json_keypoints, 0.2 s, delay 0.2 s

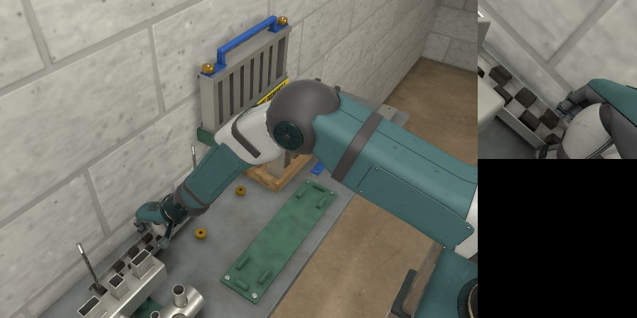R 100 -665 38, 0 -5 -100, 4 -100 4, 42, tips 16 19 124, 20 77 125, 3 77 125. Base. Camera 475 -150 844, -60 -43 -67, -58 81 0
{"arm": {"points": [100.4, -659.7, 157.8, 99.1, -633.9, 36.5, 101.6, -696.2, 39.3], "thumb": [16.2, 19.3, 124.4], "index": [20.3, 76.7, 125.3], "middle": [3.3, 76.8, 125.1]}, "base": [0.0, 0.0, 0.000]}

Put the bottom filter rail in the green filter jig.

{"arm": {"points": [98.3, -641.1, 255.1, 97.4, -623.3, 134.0, 99.3, -670.9, 136.4], "thumb": [19.3, 57.9, 110.2], "index": [20.0, 48.6, 117.4], "middle": [4.0, 61.3, 120.3]}}
